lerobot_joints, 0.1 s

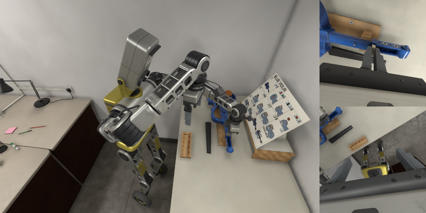R joints 130 18 -87 74 -55 114 -116, 397 -72 495, 0 0 -100, 0 -100 0, 110. L joints 75 27 -73 64 72 -96 52, 554 206 121, -4 5 -100, 30 -95 -6, 7. Torso joints 484. Base. Camera 524 -513 931, -40 63 -66, 88 47 -9
{"right_j1.pos": 130.3, "right_j2.pos": 18.4, "right_j3.pos": -86.7, "right_j4.pos": 73.6, "right_j5.pos": -55.4, "right_j6.pos": 114.2, "right_j7.pos": -115.9, "right_grip.pos": 100, "left_j1.pos": 74.6, "left_j2.pos": 27.3, "left_j3.pos": -72.7, "left_j4.pos": 64.2, "left_j5.pos": 72.4, "left_j6.pos": -96.5, "left_j7.pos": 51.8, "left_grip.pos": 6, "t1.pos": 483.7, "forward.pos": 0.0, "left.pos": 0.0, "turn_left.pos": 0.0}

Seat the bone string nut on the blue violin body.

{"right_j1.pos": 130.3, "right_j2.pos": 18.3, "right_j3.pos": -86.7, "right_j4.pos": 73.6, "right_j5.pos": -55.3, "right_j6.pos": 114.2, "right_j7.pos": -115.8, "right_grip.pos": 100, "left_j1.pos": 76.6, "left_j2.pos": 21.2, "left_j3.pos": -75.9, "left_j4.pos": 55.8, "left_j5.pos": 70.8, "left_j6.pos": -101.4, "left_j7.pos": 50.4, "left_grip.pos": 0, "t1.pos": 483.7, "forward.pos": 0.0, "left.pos": 0.0, "turn_left.pos": 0.0}
